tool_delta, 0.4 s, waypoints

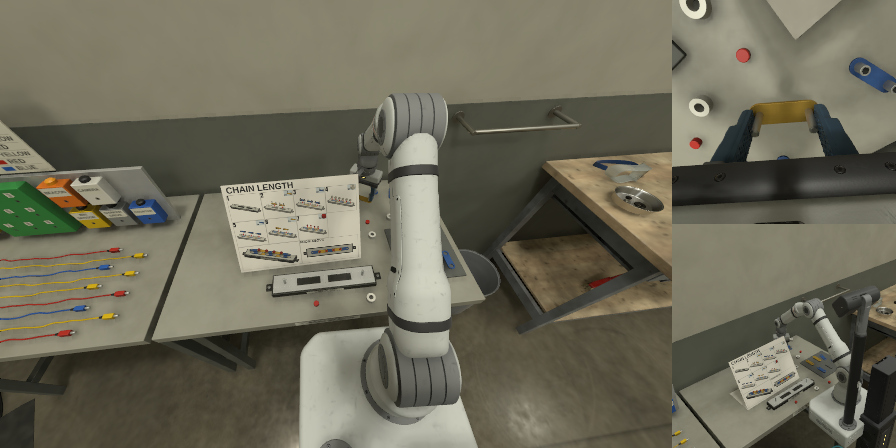R 109 626 677, 1 100 1, -90 0 44, 58. Base. Camera 1579, 0 77 64, 100 0 0

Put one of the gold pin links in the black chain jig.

R546420476501501560492 B500500500
